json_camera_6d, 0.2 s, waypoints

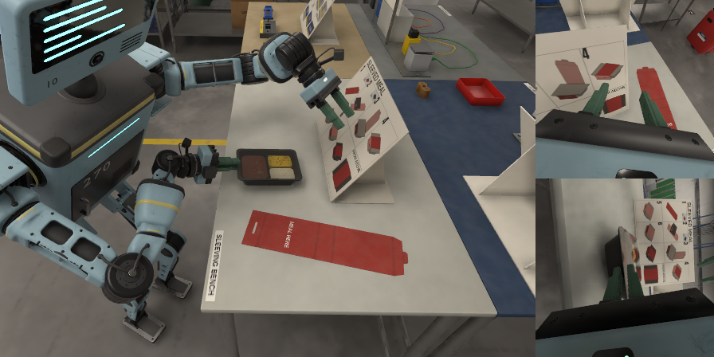R -101 -45 1000, 84 -5 53, 31 -76 -57, 11. L 196 -155 838, 63 76 16, -54 58 -60, 55. Base. Camera 1593, 1 -71 -70
{"right": {"position": [-0.101, -0.045, 1.000], "rotation": [-0.436, -0.644, 0.628, 0.311, -0.763, -0.567], "gripper": 0.011}, "left": {"position": [0.196, -0.155, 0.838], "rotation": [0.550, -0.294, -0.782, -0.545, 0.584, -0.602], "gripper": 0.055}, "base": [0.000, 0.000, 0.000]}

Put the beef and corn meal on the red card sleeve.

{"right": {"position": [-0.096, -0.055, 0.989], "rotation": [-0.429, -0.673, 0.603, 0.257, -0.731, -0.632], "gripper": 0.011}, "left": {"position": [0.196, -0.155, 0.838], "rotation": [0.550, -0.294, -0.782, -0.545, 0.584, -0.602], "gripper": 0.055}, "base": [0.000, 0.000, 0.000]}
